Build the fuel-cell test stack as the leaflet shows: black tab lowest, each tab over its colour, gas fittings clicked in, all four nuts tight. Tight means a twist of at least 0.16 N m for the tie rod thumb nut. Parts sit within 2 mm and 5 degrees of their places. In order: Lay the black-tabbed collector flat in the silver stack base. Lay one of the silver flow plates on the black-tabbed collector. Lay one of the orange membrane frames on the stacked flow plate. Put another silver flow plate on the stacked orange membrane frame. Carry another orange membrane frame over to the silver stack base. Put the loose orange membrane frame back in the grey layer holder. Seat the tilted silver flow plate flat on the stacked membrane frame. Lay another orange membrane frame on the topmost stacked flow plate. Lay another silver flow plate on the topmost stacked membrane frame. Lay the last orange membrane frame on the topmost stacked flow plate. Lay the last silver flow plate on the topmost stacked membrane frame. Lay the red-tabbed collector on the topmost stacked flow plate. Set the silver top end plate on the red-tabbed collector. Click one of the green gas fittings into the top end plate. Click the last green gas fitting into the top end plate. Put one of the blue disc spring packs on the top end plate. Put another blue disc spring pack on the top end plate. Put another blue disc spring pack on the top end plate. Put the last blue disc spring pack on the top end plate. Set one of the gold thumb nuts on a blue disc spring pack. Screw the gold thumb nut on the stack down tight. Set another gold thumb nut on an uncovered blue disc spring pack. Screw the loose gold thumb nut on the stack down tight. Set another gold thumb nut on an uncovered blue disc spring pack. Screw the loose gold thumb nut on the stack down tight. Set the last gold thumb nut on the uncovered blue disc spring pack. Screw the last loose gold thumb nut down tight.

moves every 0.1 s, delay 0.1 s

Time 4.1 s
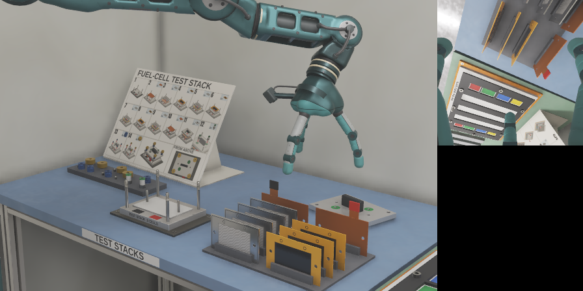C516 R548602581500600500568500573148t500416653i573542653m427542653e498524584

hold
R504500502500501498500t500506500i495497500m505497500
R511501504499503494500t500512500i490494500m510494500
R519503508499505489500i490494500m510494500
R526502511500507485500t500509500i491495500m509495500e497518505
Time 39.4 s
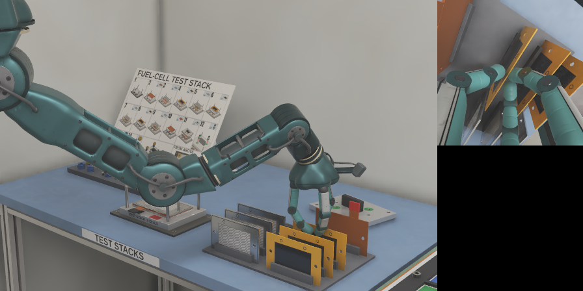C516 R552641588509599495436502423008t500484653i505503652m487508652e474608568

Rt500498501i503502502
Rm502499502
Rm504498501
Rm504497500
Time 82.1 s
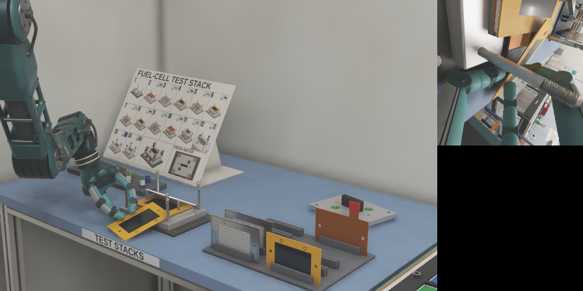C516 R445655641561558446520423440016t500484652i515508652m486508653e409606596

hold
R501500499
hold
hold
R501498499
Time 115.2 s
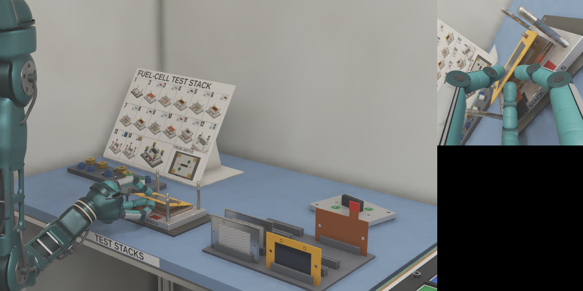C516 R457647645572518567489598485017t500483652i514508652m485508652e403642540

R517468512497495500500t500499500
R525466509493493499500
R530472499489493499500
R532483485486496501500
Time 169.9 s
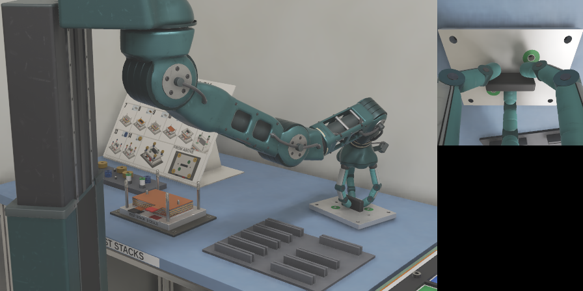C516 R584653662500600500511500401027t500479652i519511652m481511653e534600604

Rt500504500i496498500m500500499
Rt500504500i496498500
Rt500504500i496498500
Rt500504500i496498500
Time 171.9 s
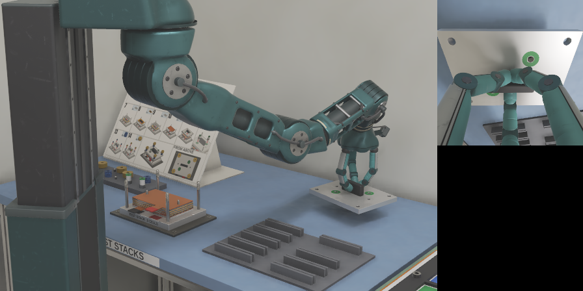C516 R584643662500600501511501401006t500494649i505503651m482511652e535599604

hold
hold
R499494500
R499489500e501490501
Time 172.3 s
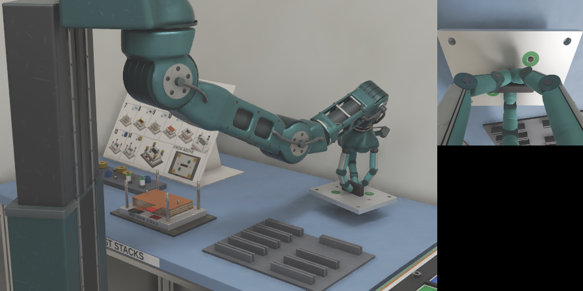C516 R584643662500600500511500401006t500494649i505503651m482511652e535599604

R499483499e501483501
R499478499e501478500
R499475499e501476501
R499470499e501475501
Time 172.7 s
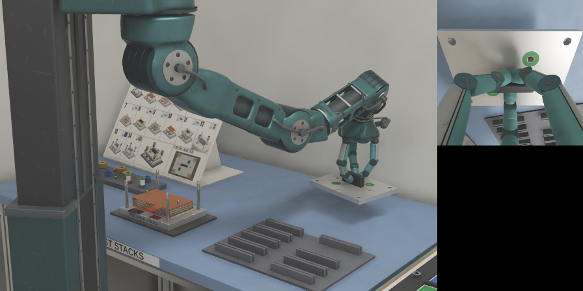C516 R584635662500600500511500401006t500494649i505503651m482511652e535590604

R499468499e502475501
R500472499e501476501
R500476500e501477501
R499477500e501478501
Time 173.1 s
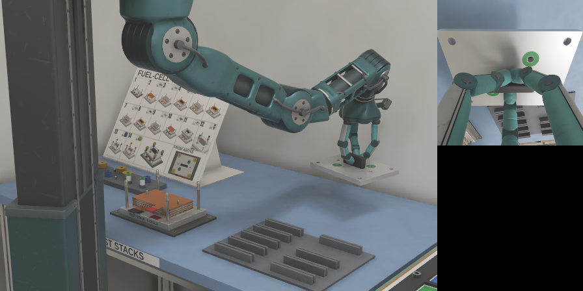C516 R584625662500600500511500401006t500494649i505503651m482511652e535582604

R499477500e500478501
R499477499e501478500
R499476499e501478500
R499476499e501478501
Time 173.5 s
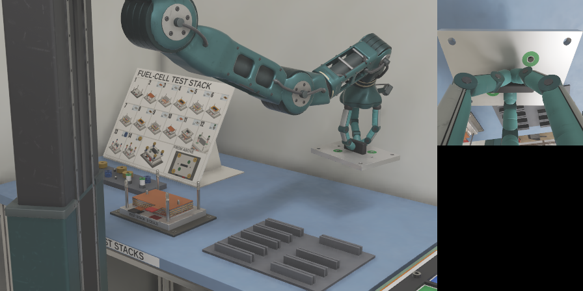C516 R584616662500600500511500401006t500494649i505503651m482511652e535573604

R499476499e501478501
R499476499e501477501
R499476499e501477501
R499475499e501477501
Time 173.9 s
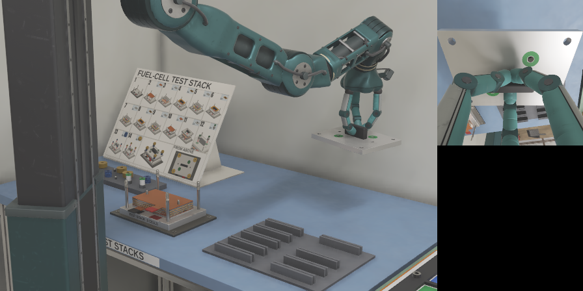C516 R584606662500600500511500401006t500494649i505503651m482511652e535564604

R499476499e501477501
R499476499e501477501
R499479499e500478500
R499483499e500481500
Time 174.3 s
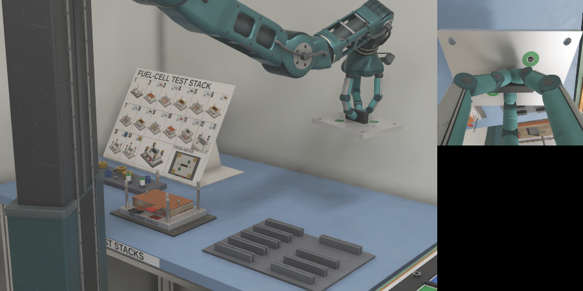C516 R584597662500600501511500401006t500494649i505503651m482511652e535554604

R499489499e500488500
hold
hold
hold
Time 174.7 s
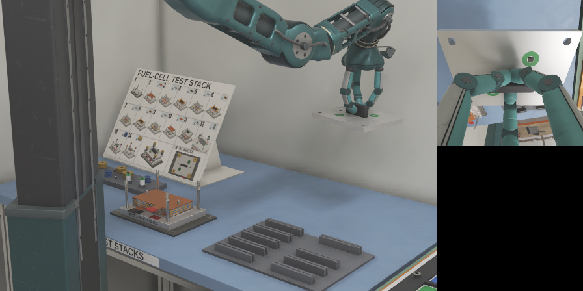C516 R584594662500600500511500401006t500494649i505503651m482511652e535549604

hold
hold
R486499499499497499500
R471503499499495499500
R457508499498494498500
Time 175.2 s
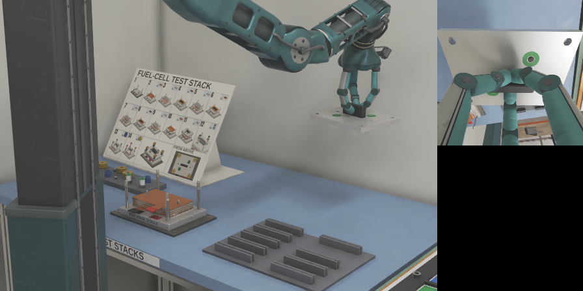C516 R579596662501600500515500401006t500494649i505503651m482511652e531555604

R449509499498494498500
R445511499498495498500
R446510498498496499500
R446511498498498500500
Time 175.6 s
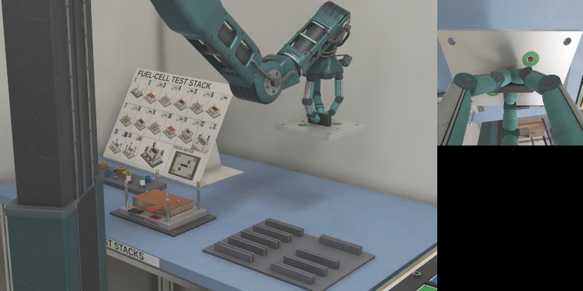C516 R559601661505600498522497402005t500494649i505503651m482511652e520567602

R447511499498500500500
R446511499
R447511498499500501500
R447511498
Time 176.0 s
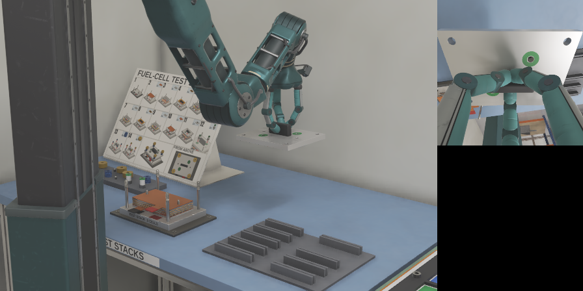C516 R536606660505600496522495403005t500494649i505503651m482511652e505578598

R447511498
R447511498500500501500
R447511498500500502500
R447511499500499502500
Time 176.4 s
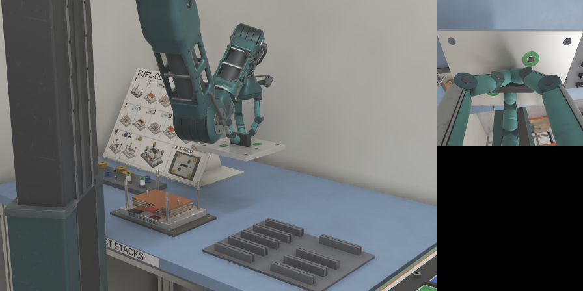C516 R512613659504600495522494403005t500494649i505503651m482511652e492585592

R447511499501498502500
R447511498501497502500
R447511498501496502500
R447512498501494503500
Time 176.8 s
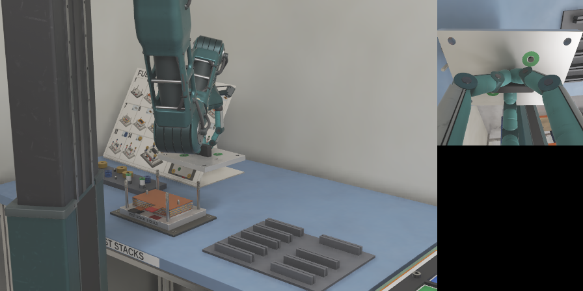C516 R489619658502600497526496403005t500494649i505503651m482511652e482589585

R450512498501494503500
R462513498500495502500
R476513499500497501500
R489507500
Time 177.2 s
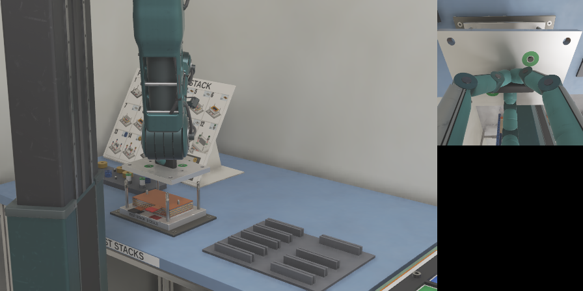C516 R469626657500600497534497406005t500494649i505503651m482511652e476591581

R497501499500499501500
hold
R501497499500500501500
hold
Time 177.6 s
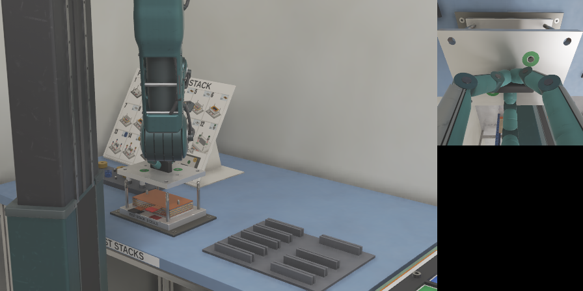C516 R468627657499600497535498406005t500494649i505503651m482511652e475591580

hold
R500500500
R500503500
R501505500
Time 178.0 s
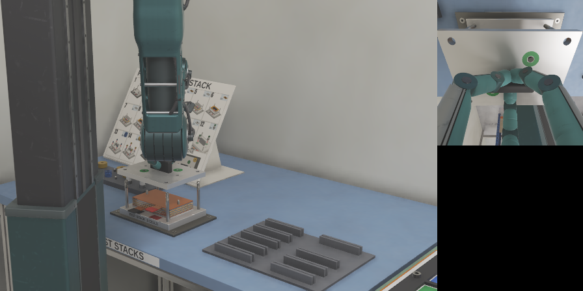C516 R468628657499600497534498406005t500494649i505503651m482511652e475591579

R501504500
R500503500
R500503500
R500502500
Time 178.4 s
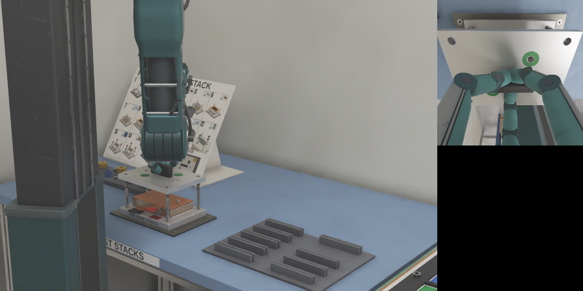C516 R468631657499600497534498406005t500494649i505503651m482511652e475591579

R500502499
hold
hold
hold
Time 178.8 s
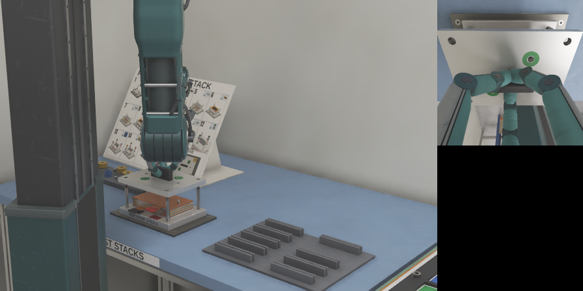C516 R468633657499600497534498406005t500494649i505503651m482511652e475592578

hold
hold
hold
R500496500
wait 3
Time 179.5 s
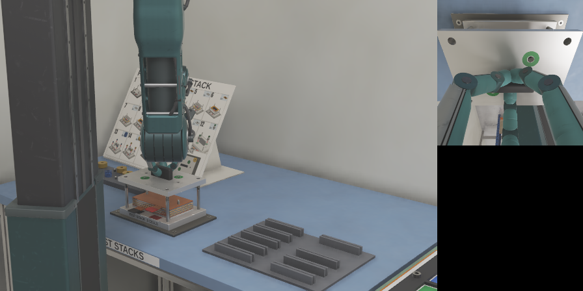C516 R468632657499600498534498406005t500494649i505503651m482511652e475592578

R500504499
R500510499
R500512499
R500510499
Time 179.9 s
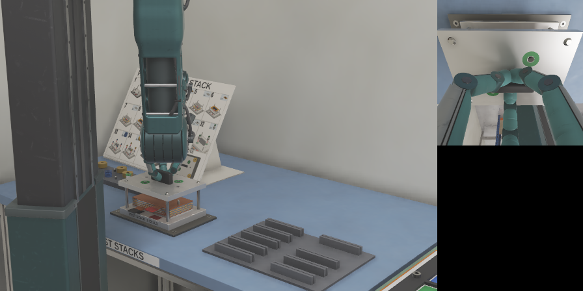C516 R468636657499600497535498406005t500494649i505503651m482511652e475592578

R500508499
R500506499
R500505499
R500504500
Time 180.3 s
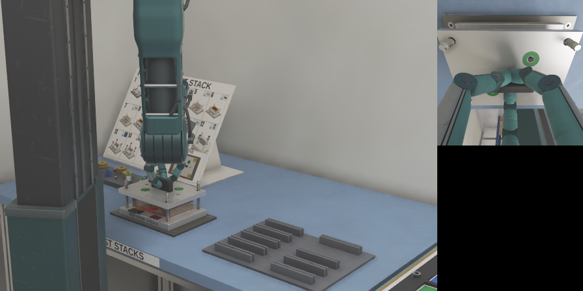C516 R468641657499600497534498406005t500494649i505503651m482511652e475592577

R500501500
hold
hold
R500500499t500524482i466480464m538478469
